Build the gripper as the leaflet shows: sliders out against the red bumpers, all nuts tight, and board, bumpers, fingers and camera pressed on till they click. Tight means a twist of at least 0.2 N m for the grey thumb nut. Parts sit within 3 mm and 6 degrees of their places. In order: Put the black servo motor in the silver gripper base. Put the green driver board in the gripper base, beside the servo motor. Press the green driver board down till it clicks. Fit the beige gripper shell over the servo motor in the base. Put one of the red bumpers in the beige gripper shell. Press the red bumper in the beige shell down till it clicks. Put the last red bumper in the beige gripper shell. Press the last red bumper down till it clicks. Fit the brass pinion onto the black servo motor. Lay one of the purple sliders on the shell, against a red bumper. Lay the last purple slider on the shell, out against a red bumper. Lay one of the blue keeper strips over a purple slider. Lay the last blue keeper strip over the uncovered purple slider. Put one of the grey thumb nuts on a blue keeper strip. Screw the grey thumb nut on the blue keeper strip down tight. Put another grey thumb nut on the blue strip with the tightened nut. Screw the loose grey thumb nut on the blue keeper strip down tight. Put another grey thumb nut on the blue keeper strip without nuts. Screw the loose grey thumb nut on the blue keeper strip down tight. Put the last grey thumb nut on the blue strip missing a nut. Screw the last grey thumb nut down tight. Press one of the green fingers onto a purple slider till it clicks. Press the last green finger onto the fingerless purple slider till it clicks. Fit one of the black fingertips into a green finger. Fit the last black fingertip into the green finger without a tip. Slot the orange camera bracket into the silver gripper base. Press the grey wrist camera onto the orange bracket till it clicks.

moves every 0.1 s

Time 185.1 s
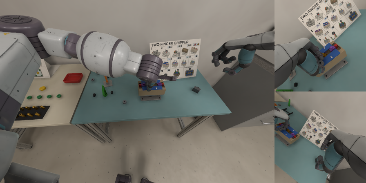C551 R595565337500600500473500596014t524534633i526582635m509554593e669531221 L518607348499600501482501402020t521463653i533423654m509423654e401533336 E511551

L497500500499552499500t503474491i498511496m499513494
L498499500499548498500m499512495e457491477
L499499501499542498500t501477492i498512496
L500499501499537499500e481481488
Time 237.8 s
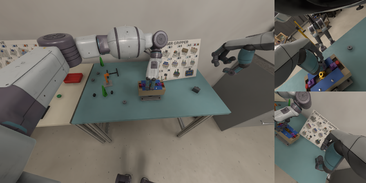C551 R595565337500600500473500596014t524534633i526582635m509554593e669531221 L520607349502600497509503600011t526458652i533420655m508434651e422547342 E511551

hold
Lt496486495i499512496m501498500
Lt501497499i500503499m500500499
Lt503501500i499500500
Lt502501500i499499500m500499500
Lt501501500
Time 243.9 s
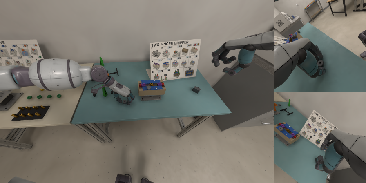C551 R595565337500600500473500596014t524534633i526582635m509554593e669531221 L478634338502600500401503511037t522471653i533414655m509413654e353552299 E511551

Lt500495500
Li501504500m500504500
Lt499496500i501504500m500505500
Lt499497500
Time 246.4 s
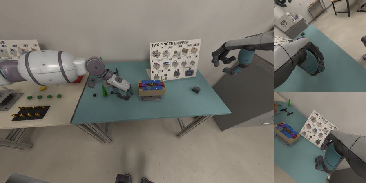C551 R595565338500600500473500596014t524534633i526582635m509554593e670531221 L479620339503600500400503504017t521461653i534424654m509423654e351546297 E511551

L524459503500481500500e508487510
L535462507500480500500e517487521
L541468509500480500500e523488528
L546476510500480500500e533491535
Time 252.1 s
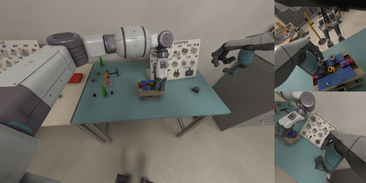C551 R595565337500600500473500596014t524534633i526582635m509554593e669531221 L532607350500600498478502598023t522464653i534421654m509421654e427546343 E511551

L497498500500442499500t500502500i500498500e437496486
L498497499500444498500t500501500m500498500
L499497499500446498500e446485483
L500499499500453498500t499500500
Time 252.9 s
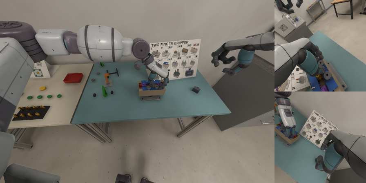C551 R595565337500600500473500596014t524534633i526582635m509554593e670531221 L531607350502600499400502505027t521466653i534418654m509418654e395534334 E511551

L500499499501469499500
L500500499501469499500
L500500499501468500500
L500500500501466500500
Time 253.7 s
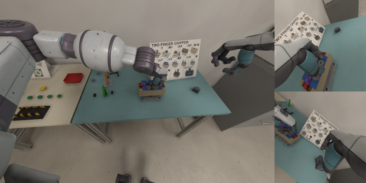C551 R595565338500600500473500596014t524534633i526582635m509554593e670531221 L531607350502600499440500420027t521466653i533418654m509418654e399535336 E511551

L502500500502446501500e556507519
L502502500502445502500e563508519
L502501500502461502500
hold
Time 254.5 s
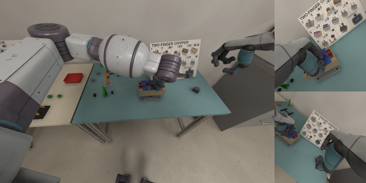C551 R595565338500600500473500596014t524534633i526582635m509554593e670531221 L532607350500600501506501400027t521466653i533418654m509418654e421539342 E511551

Lt500496500i500504500m500505500
L500500500500501500500
L499500500500505500500t500499500i500504500m500505500
L499500500500523500500t500502500i500504500m501500500e474494494
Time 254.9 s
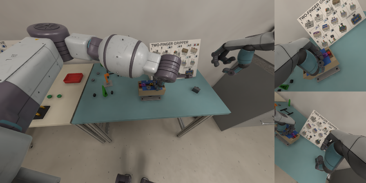C551 R595565338500600500473500596014t524534633i526582635m509554593e669531221 L531607350500600501504501400021t521464653i533422654m509422655e420539342 E511551

L499500500499542500500i500504500
L499500500499552499500t501491498i500502499m500504498e444491483
L498500499499553499500t502480495i499507497m499510496
L499500500500548498500t503472491i498511495m499514494e457491483
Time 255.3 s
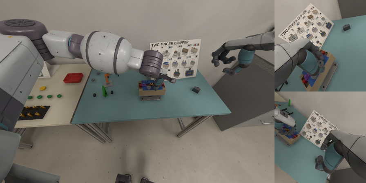C551 R595565337500600500473500596014t524534633i526582635m509554593e670531221 L532607350499600501443500418018t522462653i534423654m509423654e403535337 E511551

L499500500499542498500t501476492i498512496e471483487
L500499500499538498500i498512496
L500499500498535499500m499512495e491484495
L500499500498533499500
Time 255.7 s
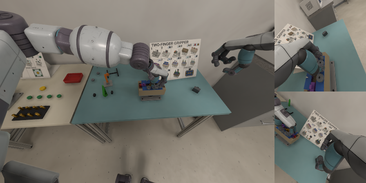C551 R595565337500600500473500596014t524534633i526582635m509554593e669531221 L531607350501600501409501459016t523461653i533424654m509424654e394528333 E511551

L500499500499531499500t500478493i498511497
L500500500499530499500e502502501
L500500500499531499500t500479493m499511496e506506503
L500499500499532500500t500480494
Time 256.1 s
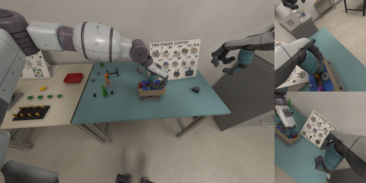C551 R595565338500600501473500596014t524534633i526582635m509554593e670531221 L531607350502600500400502501016t522461653i533424654m509424654e396529334 E511551

L500500500499533500500i499510497m500510496
L501500500499534500500t499482494i499509497
L501500500500539500500m500509496e527523511
L500500500500546500500t499482494i499508497
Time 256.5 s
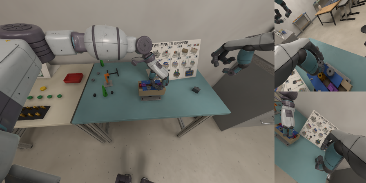C551 R595565338500600500473500596014t524534633i526582635m509554593e670531221 L532607350503600499412503548017t522461653i533424654m509424654e403539337 E511551

L501500500500553501500e550513516
L501500501500557502500t500483495
L502500501500559502500e566501515
L502500500500559502500t500482494
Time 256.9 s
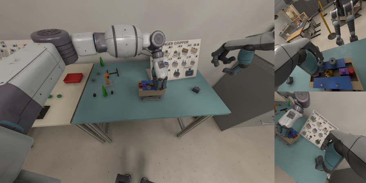C551 R595565337501600500473500596014t524534633i526582635m509554593e669531221 L532607350503600497470503595017t521461653i534425654m509424654e423543343 E511551

L501500500500545502500e549494507
L501500500501523502500
hold
Lt499481494i498509497
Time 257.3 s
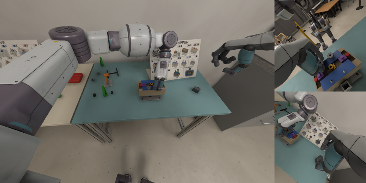C551 R595565337500600500473500596014t524534633i526582635m509554593e669531221 L532607350502600497510503599017t522461653i534424654m509425654e435542344 E511551

Lt499480494m500509496
Lt499486496i499506498m500507497
Lt500496499i500502499m500502499
Lt500501500i501500500m499500500
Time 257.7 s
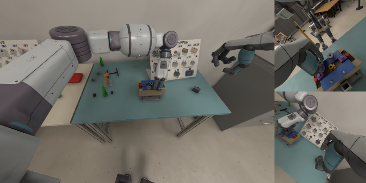C551 R595565337500600500473500596014t524534633i526582635m509554593e669531221 L532607350501600497510503599018t522462653i534424654m509424654e435542345 E511551

L500500500500499501500i500499500m500499500
L500500500500494501500t500501500m500499500
L500499500500475500500i500499500m500499500
L499499500501455500500t500502500i500497500m500498500e454502494
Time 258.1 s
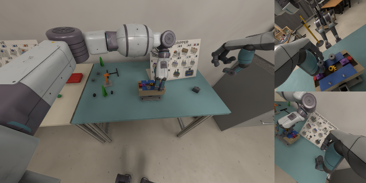C551 R595565337500600500473500596014t524534633i526582635m509554593e669531221 L532607350501600497488503599022t522464653i534422654m509423654e432542344 E511551

L497499500500443500500e441498490
L497498500500441499500
L498498499500444498500m500497500e440490484
L498498499500447498500t499500500i500499500
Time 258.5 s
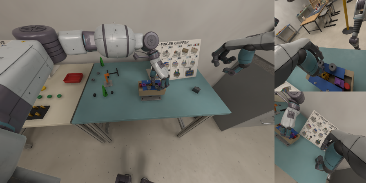C551 R595565337500600500473500596014t524534633i526582635m509554593e670531221 L532606350500600498421501561025t522466653i534420654m509420654e410540339 E511551

L499498499500453498500e459478485
L499499499501460498500
L500499500501465498500
L499500499501467499500e487472492
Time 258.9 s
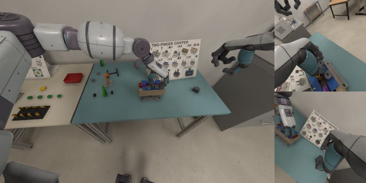C551 R595565338500600500473500596014t524534633i526582635m509554593e670531221 L531606350502600499401502510027t521466653i534419654m509418654e398530335 E511551

L499500499501469499500i500499500
L499500499501470499500
L500500499501471499500e496492497
L500499499501471499500
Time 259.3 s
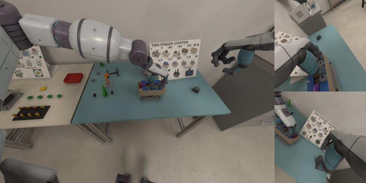C551 R595565338500600500473500596014t524534633i526582635m509554593e669531221 L531606350502600500405502470027t521466653i534418654m509418654e395522333 E511551

L500500500501469500500
L500501500501467500500e506508504
L501500500501466500500
L501500500501461500500e521509510
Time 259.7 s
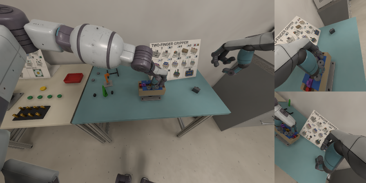C551 R595565338500600500473500596014t524534633i526582635m509554593e670531221 L531607350502600499428501431027t521466653i534418654m509418654e397526334 E511551

L501500500501455500500
L501501500502450501500e548506517
L502501500502446501500e559504519
L502500500502451502500
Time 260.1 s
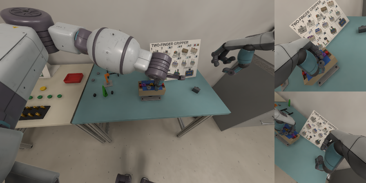C551 R595565338500600500473500596014t524534633i526582635m509554593e670531221 L531607349502600500490500401027t521466653i534418654m509418654e413528340 E511551

L501502499501470502500
hold
hold
hold
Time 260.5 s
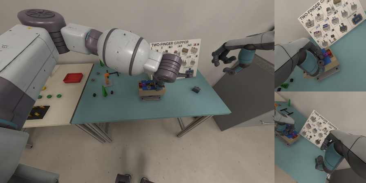C551 R595564337500600500473500596014t524534633i526582635m509554593e670531221 L531607349501600501507501400027t521466653i534418654m509418654e422530342 E511551

Lm500501500
Lt500496500i500503500m500504500
L501501501500501500500m500505500
L500500500500505500500t500496500i500503500m500505500
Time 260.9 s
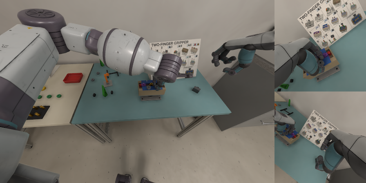C551 R595565337500600500473500596014t524534633i526582635m509554593e669531221 L531607349500600501506501400022t521463653i534421654m509422654e422530342 E511551

L499500500500523500500t500501500i500504500m501500500e474493494
L498501500500543500500
L498500500500552500500i500504501m500499500e444493483
L498500500499553499500t500495499i499501500m500503499
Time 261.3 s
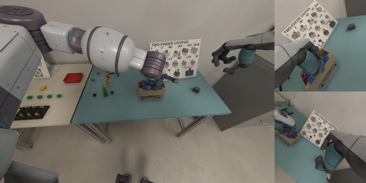C551 R595564337500600501473500596014t524534633i526582635m509554593e670531221 L531607349499600502451501413022t521464653i534422655m509421655e408528338 E511551

L499499501499548499500t501485496i498506498m499508497e460491484
L499501501499541498500t502476492i498511495m499512495e472488487
L500500500499537499500t502476492i498513495m499512495e486479491
L500499500498534499500
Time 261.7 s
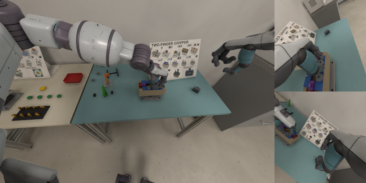C551 R595565337500600500473500596014t524534633i526582635m509554593e670531221 L531607350500600501412501453016t522460652i534423654m509424654e397522333 E511551

L500500500498531499500e499485497
L500500500499529499500
L500499500499528499500e499509501
L500499500499528499500e497532503
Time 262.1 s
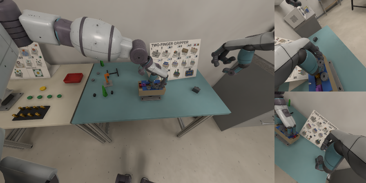C551 R595565338500600500473500596014t524534633i526582635m509554593e669531221 L531607350502600500400502492016t521460652i534423654m509424654e397520333 E511551

L501500500499530500500e499552505
L501500500499533500500e505556506
L500499500499535500500t502478493i498511497m500510496
L501500500499539500500
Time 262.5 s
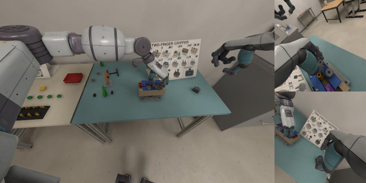C551 R595565337500600500473500596014t524534633i526582635m509554593e670531221 L531607350502600499407502537016t521460652i534423654m509424654e399539335 E511551

L501500500500545500500e537520513
L501500500500551501500t502480493
L501500500500556501500i499510496m499509496e557508516
L501500499500558502500t501481494i499510497
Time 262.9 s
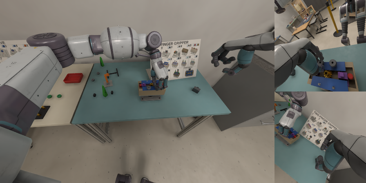C551 R595565338501600500473500596014t524534633i526582635m509554593e670531221 L532607351503600498455503589016t521460652i534423654m509424654e415546341 E511551

L501500499500559502500e565490513
L501500499500551502500
L501499499500530502500e534488505
L500500499
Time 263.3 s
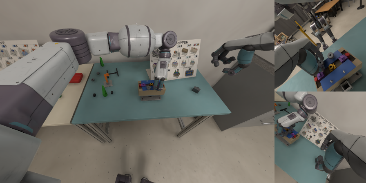C551 R595565337500600500473500596014t524534633i526582635m509554593e669531221 L532607350502600496510503599016t521461653i534423654m508425653e434543344 E511551

hold
L499500499501500502500
Lt501484495i498507498m500506498
Lt500493498i499503499m500503499
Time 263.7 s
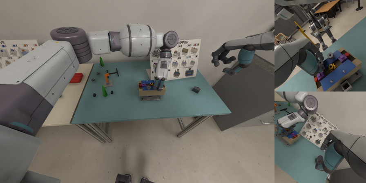C551 R595565337500600500473500596014t524534633i526582635m509554593e669531221 L532607350501600497510503599017t521461653i534423654m508425654e436542344 E511551

L499500499501499501500t500501500i500499500m500499500
hold
L499500500501497500500i500499500m500499500
L499500500501481500500t500499500i500499500m500499500
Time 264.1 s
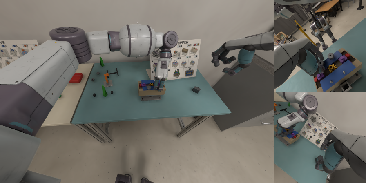C551 R595565337500600500473500596014t524534633i526582635m509554593e669531221 L532607350501600497507502600021t521464653i534422655m508423654e435542345 E511551

L499500500501460500500t500501500i500497500m500497500e461502495
L498499500500446500500t500502500
L497498501500441499500t501501499e438496487
L497498500500443499500
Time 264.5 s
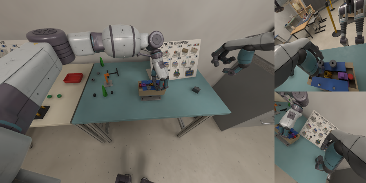C551 R595565337500600500473500596014t524534633i526582635m509554593e670531221 L532607350500600498438501579025t521465653i534420655m508421654e417543341 E511551

L499497500500445498500t501500500i500499500m500499500e446484484
L500499499500451498500
L500499500501458498500m501498501
L499500500501464498500e475475489
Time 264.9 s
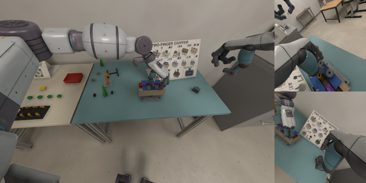C551 R595565337500600500473500596014t524534633i526582635m509554593e670531221 L531606351501600499403501526026t521465653i534419655m509419654e400535336 E511551

L499500500501466498500
L499500499501467499500
L500500498501469499500e492485495
L501499499501470499500e492506497
